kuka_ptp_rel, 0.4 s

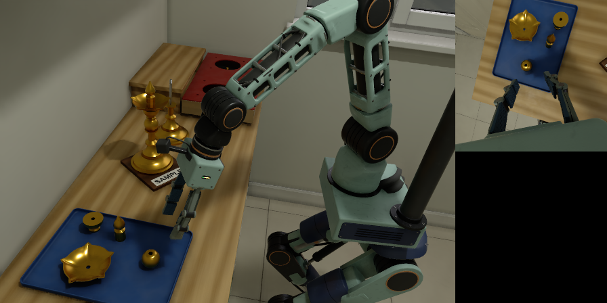R joints -24 17 9 108 -9 36 15, 495 271 123, 30 13 -94, 40 -92 0, 66. Torso joints 230. Base. Camera 390 887 739, 0 -82 -57, -99 -6 9

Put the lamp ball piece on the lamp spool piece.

PTP_REL {A1 -2.37, A2 10.41, A3 -1.59, A4 -4.90, A5 -2.89, A6 -5.67, A7 2.06}
GRIP(60.8)
